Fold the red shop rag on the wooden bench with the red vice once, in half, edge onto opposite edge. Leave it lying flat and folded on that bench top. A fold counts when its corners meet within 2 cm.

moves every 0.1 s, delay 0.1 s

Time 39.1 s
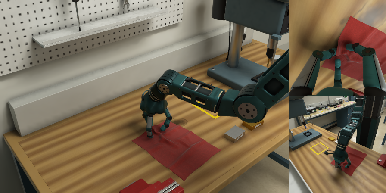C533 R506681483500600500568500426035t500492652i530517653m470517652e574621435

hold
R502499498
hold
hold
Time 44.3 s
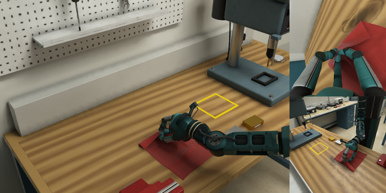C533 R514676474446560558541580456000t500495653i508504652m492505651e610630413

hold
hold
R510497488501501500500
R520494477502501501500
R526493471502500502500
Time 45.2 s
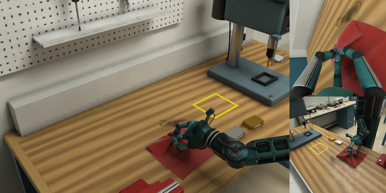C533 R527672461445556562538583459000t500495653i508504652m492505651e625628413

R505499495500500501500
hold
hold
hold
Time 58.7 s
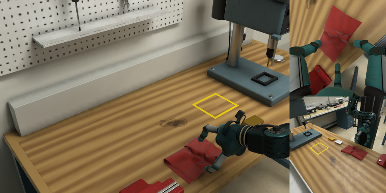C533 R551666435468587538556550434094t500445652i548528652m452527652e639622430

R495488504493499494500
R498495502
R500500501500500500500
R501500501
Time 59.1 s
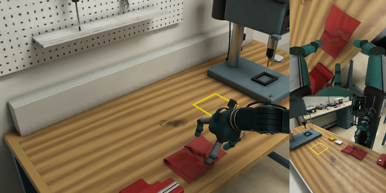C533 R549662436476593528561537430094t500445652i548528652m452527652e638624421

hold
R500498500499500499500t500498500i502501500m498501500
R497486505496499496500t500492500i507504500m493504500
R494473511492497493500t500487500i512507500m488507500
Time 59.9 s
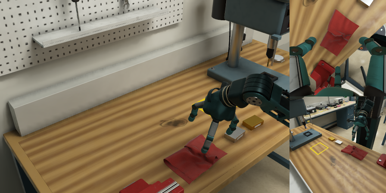C533 R547650442485598516565522428131t500426653i564537653m436537653e626628412

R501499500t500494500
R501499499500500500500t500497499
Rt500499499
hold
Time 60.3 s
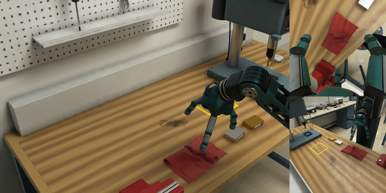C533 R547648443486598515566521428148t500415653i573542653m427542653e623628412

hold
hold
hold
hold
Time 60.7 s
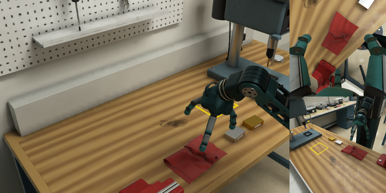C533 R547648443486598515566521428148t500416652i573542653m427542653e623628412

hold
hold
hold
hold
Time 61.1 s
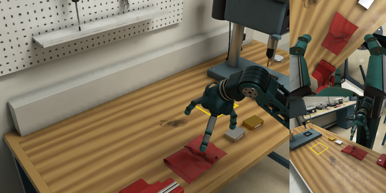C533 R547648443486598515566521428148t500416652i573542653m427542653e623628412

hold
hold
hold
hold
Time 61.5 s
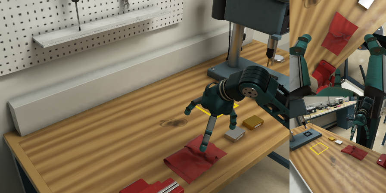C533 R547648443486598515566521428148t500416652i573542653m427542653e623628412

hold
hold
hold
hold
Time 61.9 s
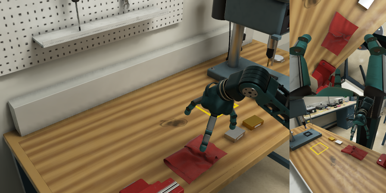C533 R547648443486598515566521428148t500416652i573542653m427542653e623628412

done
